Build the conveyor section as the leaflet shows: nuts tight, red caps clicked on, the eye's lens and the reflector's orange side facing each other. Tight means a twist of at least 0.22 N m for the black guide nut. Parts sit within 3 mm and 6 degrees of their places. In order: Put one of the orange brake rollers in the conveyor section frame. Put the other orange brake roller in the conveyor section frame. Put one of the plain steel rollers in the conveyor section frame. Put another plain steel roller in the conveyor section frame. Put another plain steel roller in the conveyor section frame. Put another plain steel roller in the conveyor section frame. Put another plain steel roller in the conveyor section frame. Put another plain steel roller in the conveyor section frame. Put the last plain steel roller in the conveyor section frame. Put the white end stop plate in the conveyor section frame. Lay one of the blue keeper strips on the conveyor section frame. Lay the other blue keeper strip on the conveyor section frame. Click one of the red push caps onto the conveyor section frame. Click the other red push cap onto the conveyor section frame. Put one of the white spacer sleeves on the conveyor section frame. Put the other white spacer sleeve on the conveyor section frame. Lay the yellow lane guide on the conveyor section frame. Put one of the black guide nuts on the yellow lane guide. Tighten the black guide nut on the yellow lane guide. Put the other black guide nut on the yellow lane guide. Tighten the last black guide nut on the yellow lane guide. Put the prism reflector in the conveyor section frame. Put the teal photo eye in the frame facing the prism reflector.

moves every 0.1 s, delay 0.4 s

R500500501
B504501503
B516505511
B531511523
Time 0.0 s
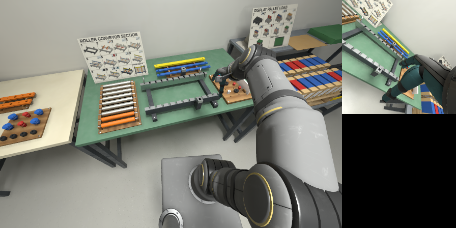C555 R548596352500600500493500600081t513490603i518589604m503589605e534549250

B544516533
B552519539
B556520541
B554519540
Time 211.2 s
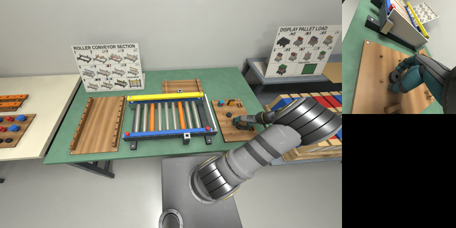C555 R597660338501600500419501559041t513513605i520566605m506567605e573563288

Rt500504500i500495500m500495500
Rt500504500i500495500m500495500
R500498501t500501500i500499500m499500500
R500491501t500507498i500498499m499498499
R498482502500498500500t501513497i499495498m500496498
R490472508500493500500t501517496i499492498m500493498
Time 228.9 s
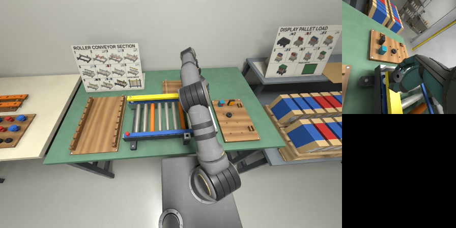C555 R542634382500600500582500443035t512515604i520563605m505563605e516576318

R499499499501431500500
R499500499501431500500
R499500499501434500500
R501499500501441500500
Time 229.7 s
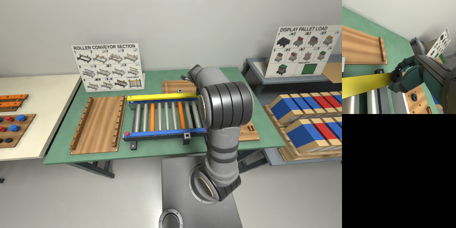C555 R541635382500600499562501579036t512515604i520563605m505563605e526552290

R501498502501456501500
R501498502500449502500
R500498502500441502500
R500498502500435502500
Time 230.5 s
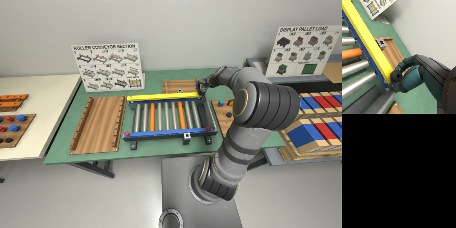C555 R542634382502600499456502590036t512515604i520563605m505564605e545552291

R502501500499431501500
R501501500499437500500
R501501500499445500500
R501500499499461500500
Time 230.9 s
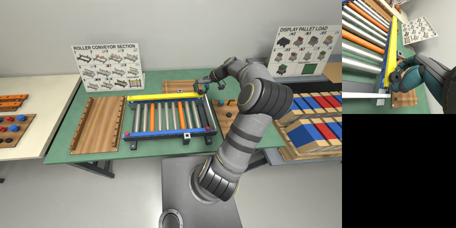C555 R541634382501600501406501533036t512515604i520563605m505563605e554561304

R501500499499478500500
R501500499
hold
hold
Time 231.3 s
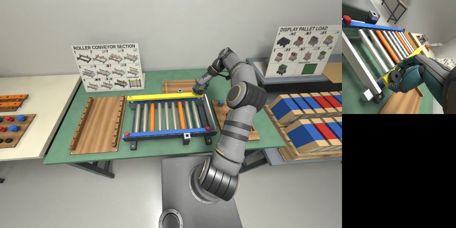C555 R541634383500600501408500461036t512515604i520563605m505563605e556577318

Rt500501500
Rt500505500i500496500m500495500
hold
Rt500505500i500496500m500495500
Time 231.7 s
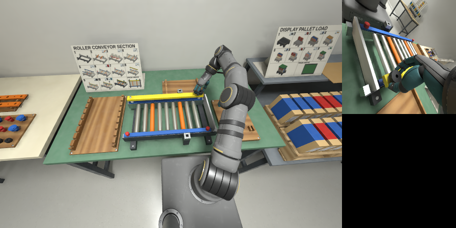C555 R542634382500600500417500444036t512515604i520563605m505563605e554583322

Rt500499500i500496500m500501500
Rt500504499i500499500m500498499
Rt501510498i499497500m500495499
R500500500500509500500t501515497i499495499m500493498
R500500500500523500500t501512498i499496499m500494499
R500500500500541500500i499495498m500494498
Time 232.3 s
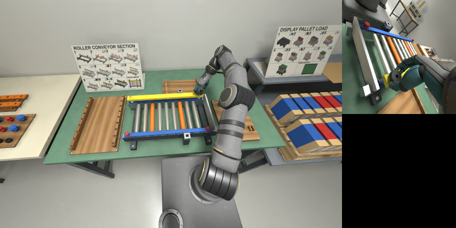C555 R542634382500600500417500444030t513517605i520560605m505561605e554583322

R500500500500555500500t501512497i499495499
R500499499499564500500m499494498
R500499499499568500500t501513497i499495499
R500500499500568500500t502514497i499494499m500494498
R500500499500568500500t502516496m500493498
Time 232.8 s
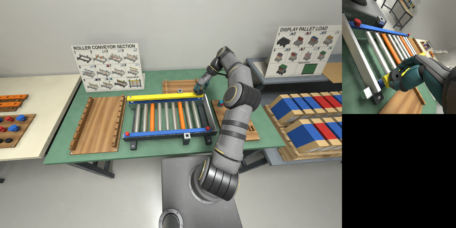C555 R542634382500600500410500456028t512519604i520559605m506559605e556577318

R500500499500568500500t503517496i499493499
R500500499500569500500m500492498
R500501499500564500500
R500501499500557499500i499493498
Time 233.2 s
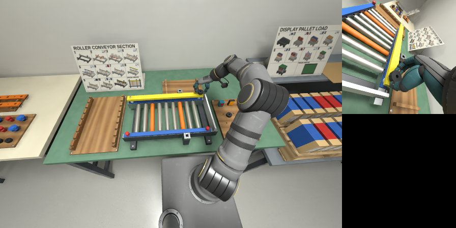C555 R542634382500600499406500535027t512519604i520559605m505559605e555562303

R499501500500549499500
R499501500500544499500
R498501500500542500500
R498501500500542500500
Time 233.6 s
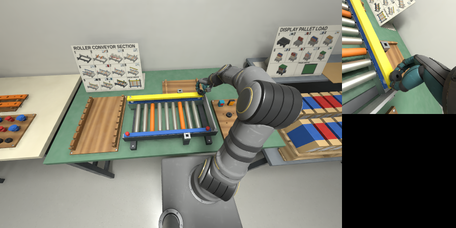C555 R542634382500600499450501587027t511520604i520559605m505559605e545552291

R499501500500543499500
R499501501500550498500
R500501501499559498500
R500500501499565498500
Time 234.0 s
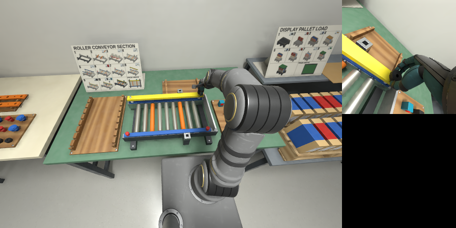C555 R542634382499600499512501599027t512521604i520560605m505560605e536550287

R500500501499568498500
R500501501499569498500
R500501501499569498500
R500501501499569498500
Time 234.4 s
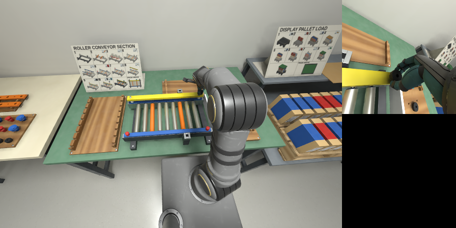C555 R542634382498600500562502578027t512521604i520560605m505560605e527551290

R500501501498567499500
R500501501498561499500
R500501501498551500500
R500501500498534500500
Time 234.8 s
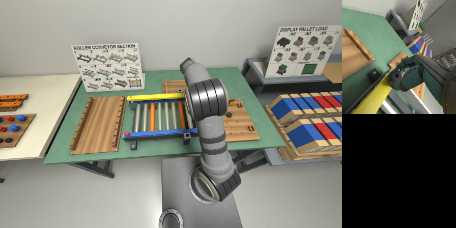C555 R542634382499600501599501511027t513520604i520559605m505559605e518560302

hold
R500501500499506500500
hold
hold
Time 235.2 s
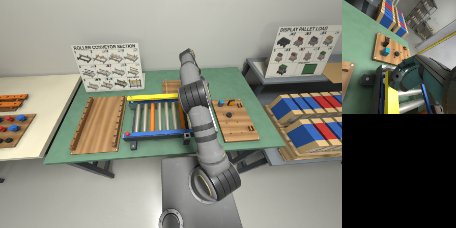C555 R542634382500600501582501443027t512520604i520559605m505559605e517575317

hold
Rt502509498i499496499m500495498
Rt500501500i500499500m500499500
Rt500499500i500501500m500501500
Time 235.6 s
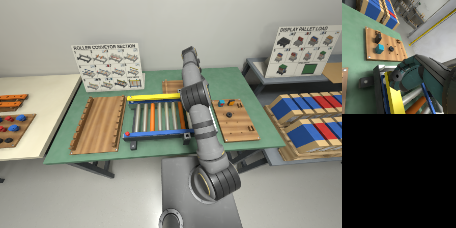C555 R542634382500600501572501431027t512520604i520559605m505559605e519579321

Rt500499500i500502500m500502500
Rt500499500i500503500m500502500
Rt500498500i500503500m500503500
R500499500t501497500m500503500
Ri500501500
Rm500501500
hold
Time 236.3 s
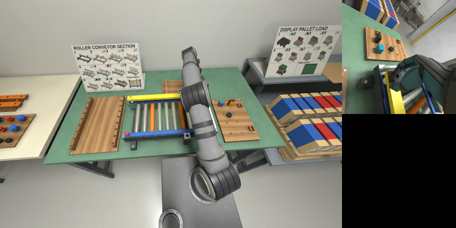C555 R542634382500600500572500431032t511517605i520562605m505562605e519579321

R500500500500493500500
R500500500500479500500
R500500500500462500500
R501499499500447500500
R501499499500438500500
R500499499501433500500
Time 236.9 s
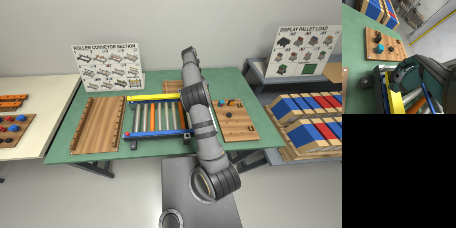C555 R542634382500600500573500432036t512515605i520563605m505564605e518579320

R499499499501431500500
R499500499501431500500
R499500499500431500500
R499500499500431500500
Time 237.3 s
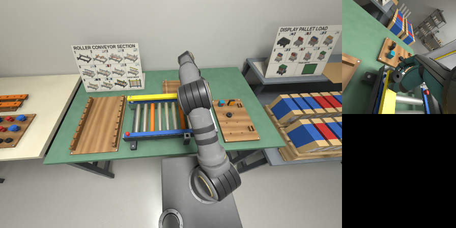C555 R542634382500600500597500476036t512515605i520563605m505564605e515568310

R500499499501435500500
R501499500501442501500
R502498500501450501500
R502498501501455500500
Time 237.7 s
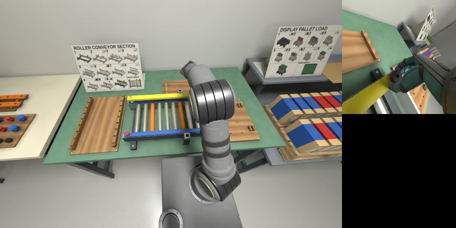C555 R542634382500600500585500552036t512515605i520563605m505564605e522555295

R502498501501458500500
R502498501501457500500m500499500
R502498502501455501500
R501498502501448502500
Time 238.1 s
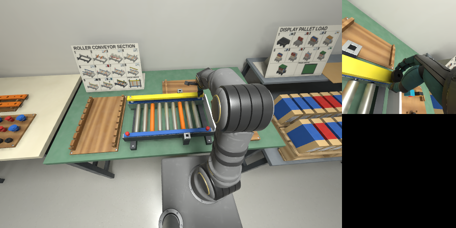C555 R541635382500600499532501595037t512515605i520563605m505564605e532550288

R500498503501440502500
R500498503500434503500
R500498502500431502500
R501499501500431502500
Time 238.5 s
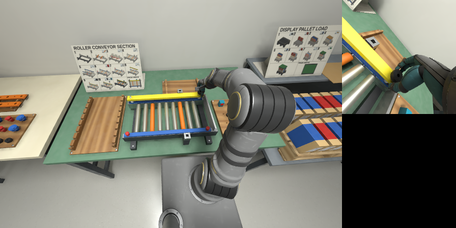C555 R542635382502600499483501599037t512515605i520564605m505564605e540551288

R501499500500431502500t500501500
R501500500500432501500
R501500500499432501500
R502501500499439500500
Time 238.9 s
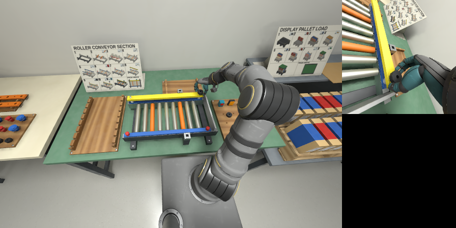C555 R541634382501600500423501564036t512514605i520563605m505564605e551556297

R501501500499447500500
R501501500499465500500
R501500499499481500500
hold
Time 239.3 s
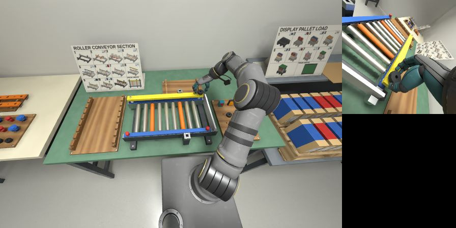C555 R541634382500600501401500490036t512515605i520563605m505564605e557570312

hold
hold
Rt500502500i500499500m500498500
Rt500505500i500496500m500495500
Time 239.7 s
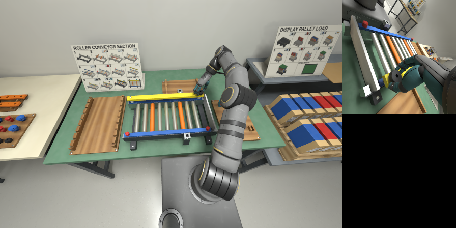C555 R542634382500600500417500445036t512515605i520563605m505564605e554583322

Rt500505500m500495500
Rt500505500i500496500m500495500
Rt500501500i500501501m500499500
Rt501506499i499498500m500497499
R500500500500501500500t501513497i499495499m500494498
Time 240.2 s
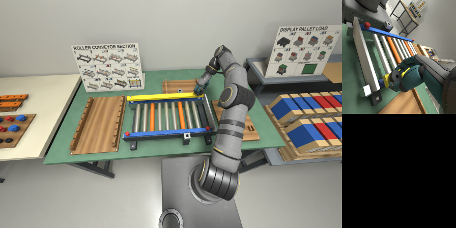C555 R542634382500600500417500444031t512517605i520561605m505561606e554583322

R500500500500512500500t502518495i499492498m500492497
R500500500500527500500m500492497
R500499500500544500500t502517495i499492498m500491497
R499499500500557500500
R499499500500565500500
R500499499500568500500
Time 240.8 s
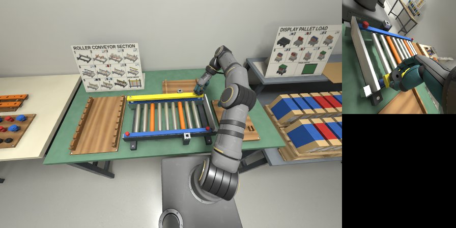C555 R542634382500600500414500449027t512520604i520559605m505559605e554582322

R500500499500569500500
R500500499500568500500
R500500499500568500500
R500500499500568500500
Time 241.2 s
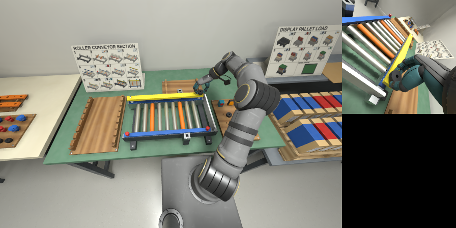C555 R541635383500600500401500510027t513519604i520559605m506558605e557569311

R500500499500563500500
R500500499500555499500
R499500499500548499500
R499500500500543500500
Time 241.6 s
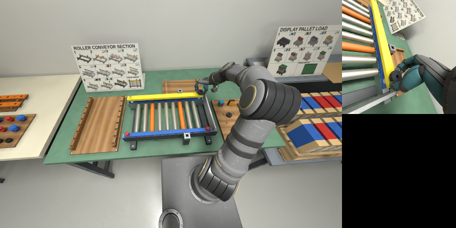C555 R542635382500600499437500578027t511519604i520559605m506558605e550556296

R499500500500542500500
R499500500500542500500
R499500500499545499500
R499500500499552498500
